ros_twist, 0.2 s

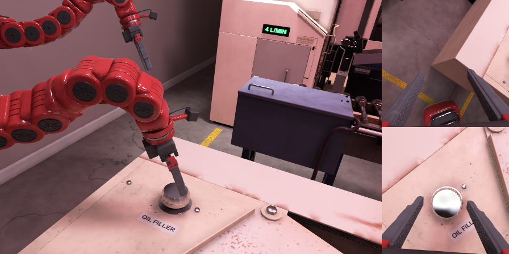R 694 -339 78, 33 7 -94, 3 -100 -6, 80. L 717 127 210, 31 -33 -89, -10 -94 32, 80. Camera 507 -908 535, 31 83 -47, 95 -32 7

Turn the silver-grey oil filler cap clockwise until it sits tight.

right_twist: {linear: {x: -0.002, y: 0.000, z: 0.093}, angular: {x: 0.16, y: -0.64, z: 0.00}}
right_gripper: {position: 0.080}
left_twist: {linear: {x: 0.000, y: -0.002, z: 0.000}, angular: {x: 0.00, y: 0.00, z: 0.00}}
left_gripper: {position: 0.080}
